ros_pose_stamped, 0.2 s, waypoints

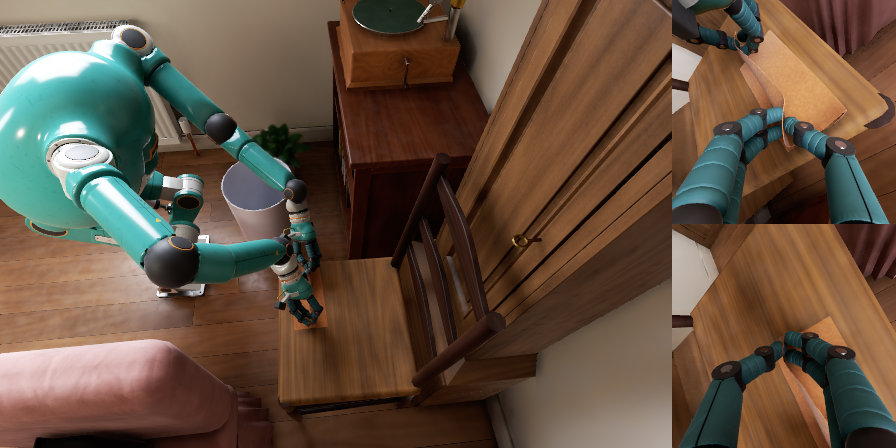R 571 -464 496, 28 -49 -83, -80 36 -48, 0, tips 0 -6 143, 12 8 146, -12 9 146. L 572 -303 492, 8 -69 -72, -68 50 -54, 0, tips 0 7 145, 12 -8 146, -12 -7 146. Camera 601 -813 1502, 6 55 -84, 100 -10 0
right_pose: {position: {x: 0.5712, y: -0.4639, z: 0.4962}, orientation: {x: 0.482, y: -0.825, z: 0.295, w: 0.003}}
right_gripper: {position: 0.0000}
right_thumb: {thumb_x: 0.0000, thumb_y: -0.0060, thumb_z: 0.1433}
right_index: {index_x: 0.0115, index_y: 0.0083, index_z: 0.1461}
right_middle: {middle_x: -0.0115, middle_y: 0.0091, middle_z: 0.1462}
left_pose: {position: {x: 0.5720, y: -0.3030, z: 0.4923}, orientation: {x: 0.352, y: -0.859, z: 0.358, w: 0.101}}
left_gripper: {position: 0.0000}
left_thumb: {thumb_x: 0.0000, thumb_y: 0.0074, thumb_z: 0.1449}
left_index: {index_x: 0.0115, index_y: -0.0078, index_z: 0.1463}
left_middle: {middle_x: -0.0115, middle_y: -0.0072, middle_z: 0.1464}

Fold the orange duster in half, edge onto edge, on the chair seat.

right_pose: {position: {x: 0.5713, y: -0.4639, z: 0.4962}, orientation: {x: 0.482, y: -0.825, z: 0.295, w: 0.003}}
right_thumb: {thumb_x: 0.0000, thumb_y: 0.0054, thumb_z: 0.1375}
right_index: {index_x: 0.0115, index_y: -0.0025, index_z: 0.1418}
right_middle: {middle_x: -0.0115, middle_y: -0.0026, middle_z: 0.1412}
left_pose: {position: {x: 0.5732, y: -0.3032, z: 0.4925}, orientation: {x: 0.351, y: -0.859, z: 0.360, w: 0.097}}
left_thumb: {thumb_x: 0.0000, thumb_y: -0.0074, thumb_z: 0.1369}
left_index: {index_x: 0.0115, index_y: 0.0044, index_z: 0.1411}
left_middle: {middle_x: -0.0115, middle_y: 0.0043, middle_z: 0.1405}
